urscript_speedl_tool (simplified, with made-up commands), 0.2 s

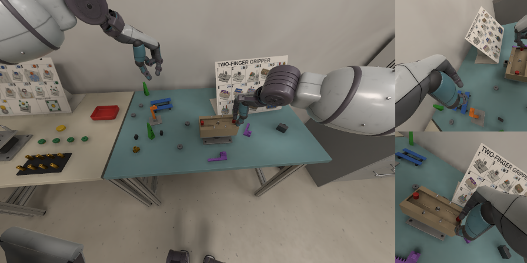R 179 427 422, -6 100 -6, -9 6 99, 9, tips 21 37 153, 24 77 154, 8 54 93. L -180 261 518, 0 100 0, -59 0 -80, 10, tips 21 -37 153, 23 -79 155, 9 -54 93. Base. Head 11 51. Camera 560, 0 77 63, 100 0 0

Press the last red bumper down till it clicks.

right: speedl(in_tool([-0.005, -0.006, -0.019, 0.00, -0.02, -0.02]), a=5)
right: rq_move(233)
right: set_thumb([0.000, 0.000, 0.000])
right: set_index([-0.002, 0.006, 0.002])
right: set_middle([0.000, 0.000, 0.000])
left: speedl(in_tool([-0.001, 0.017, 0.013, 0.00, 0.00, 0.04]), a=5)
left: rq_move(232)
left: set_thumb([-0.002, 0.008, 0.000])
left: set_index([-0.002, -0.009, 0.000])
left: set_middle([0.000, 0.000, 0.000])
set_base([0.000, 0.000, 0.00])
set_head([0.00, 0.00])
